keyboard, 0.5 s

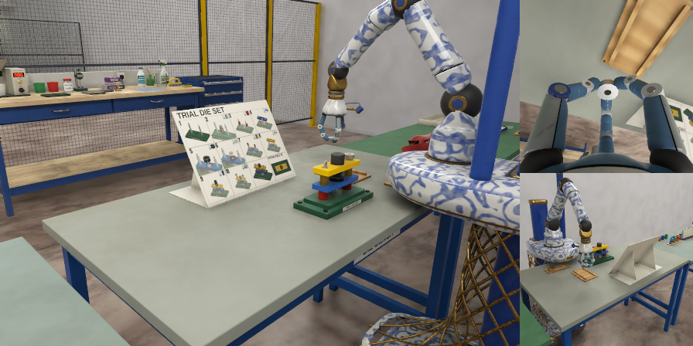R 281 319 1480, -1 100 2, -77 0 -64, 25, tips 0 -19 146, 18 11 146, -18 10 146. Base. Camera 442, 0 30 95, 100 -1 0

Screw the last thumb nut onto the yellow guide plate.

> a27 r28 s112 k1 q25 x14 index -1 1 1 middle 1 1 0
